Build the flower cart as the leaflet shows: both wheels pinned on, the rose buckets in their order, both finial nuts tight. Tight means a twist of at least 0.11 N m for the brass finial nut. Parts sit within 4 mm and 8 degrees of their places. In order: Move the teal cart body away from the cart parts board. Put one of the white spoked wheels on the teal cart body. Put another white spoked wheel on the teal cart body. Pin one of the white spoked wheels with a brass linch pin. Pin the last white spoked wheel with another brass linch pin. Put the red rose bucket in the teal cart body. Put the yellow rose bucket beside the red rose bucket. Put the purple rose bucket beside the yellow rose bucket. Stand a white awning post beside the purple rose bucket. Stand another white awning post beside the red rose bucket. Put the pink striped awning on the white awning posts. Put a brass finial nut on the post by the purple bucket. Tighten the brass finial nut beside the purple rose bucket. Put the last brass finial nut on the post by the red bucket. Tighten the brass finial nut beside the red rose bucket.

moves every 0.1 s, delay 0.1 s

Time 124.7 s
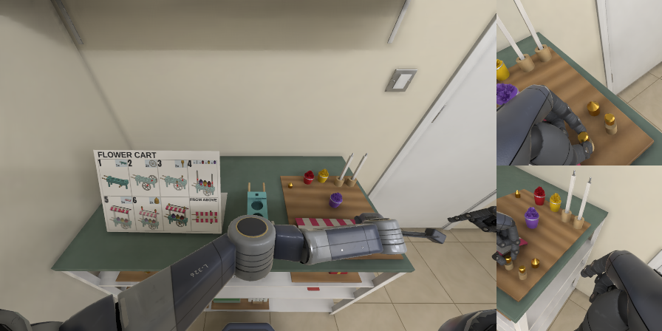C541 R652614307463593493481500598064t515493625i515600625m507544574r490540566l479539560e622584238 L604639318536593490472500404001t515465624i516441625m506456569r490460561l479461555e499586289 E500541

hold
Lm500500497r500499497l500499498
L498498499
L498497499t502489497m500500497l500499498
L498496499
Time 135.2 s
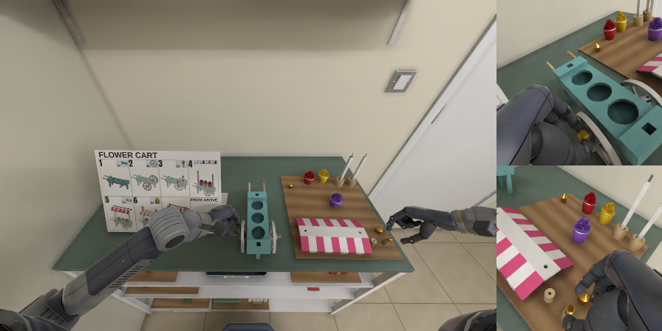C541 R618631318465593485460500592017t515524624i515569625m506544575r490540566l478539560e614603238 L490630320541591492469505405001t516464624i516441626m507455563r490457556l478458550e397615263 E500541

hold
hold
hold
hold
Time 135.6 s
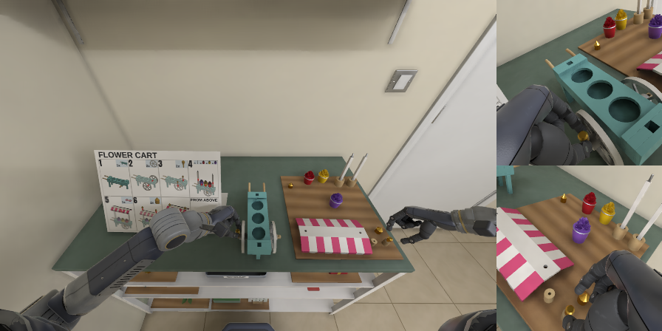C541 R618631318465593485460500592017t515524624i515569625m506544575r490540566l478539560e614603237 L490631320540591492469505405001t515464624i516441626m507455563r490457556l478458550e397615263 E500541

L499500499
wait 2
L499500499
hold
L499502499
L499503499
L498502499
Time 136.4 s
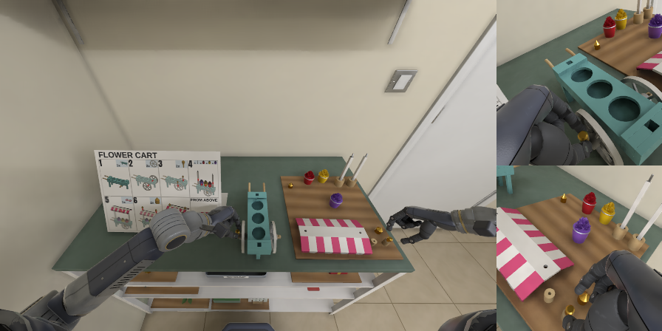C541 R618631318465593485460500592017t515524624i515569625m506544575r490540566l478539560e614603237 L490631320540591492469505405001t515464624i516441626m507455563r490457556l478458550e397615262 E500541

L498502499
L499502499
L500502499
L499502499
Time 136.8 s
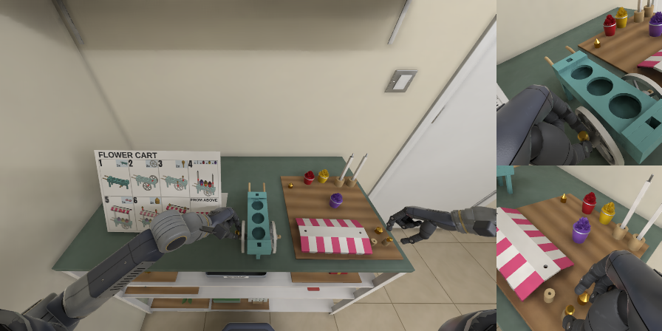C541 R618631318465593485460500592017t515524624i515569625m506544575r490540566l478539560e614603237 L490633320540591492469505405001t515464624i516441626m507455563r490457556l478458550e397615261 E500541

hold
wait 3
L499500499
L499501498
L499502499t502488496i502514495
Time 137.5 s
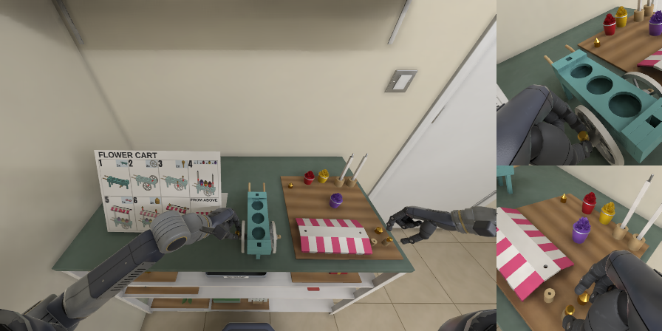C541 R618631318465593485460500592017t515524624i515569625m506544575r490540566l478539560e614603237 L490633320540591492469505405001t515464624i516441626m507455563r490457556l478458550e397615261 E500541

L499502499
hold
hold
hold
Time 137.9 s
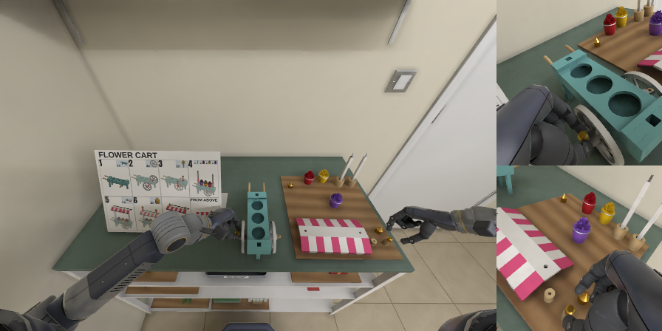C541 R618631318465593485460500592017t515524624i515569625m506544575r490540566l478539560e614603237 L489634320540591492469505405001t515464624i516441625m507455563r490457556l478458550e397616260 E500541

hold
L499500499500498500500
L500500499500497500500
L500499499500496500500
L499498498500496500500
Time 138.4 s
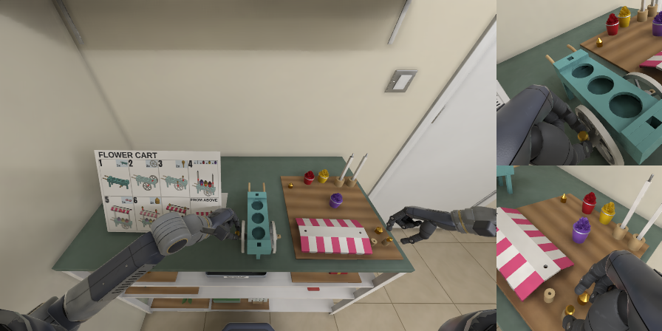C541 R618631318465593485460500592017t515524624i515569625m506544575r490540566l478539560e614603237 L490633320541591493472505404001t515464624i516441625m507455563r490457556l478458550e398616260 E500541

L499498498500496500500
L499498499500497500500
L500498499
hold
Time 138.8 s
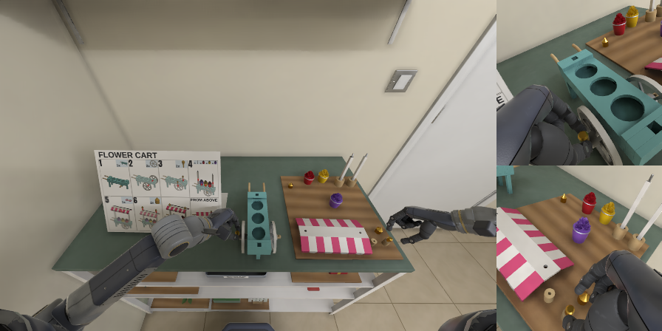C541 R618631318465593485460500592017t515524624i515569625m506544575r490540566l478539560e614603237 L490633320541591495477505403001t515464624i516441625m507455563r490457556l478458550e399618259 E500541

hold
hold
L499500499
L499501499
L499502499500499500500
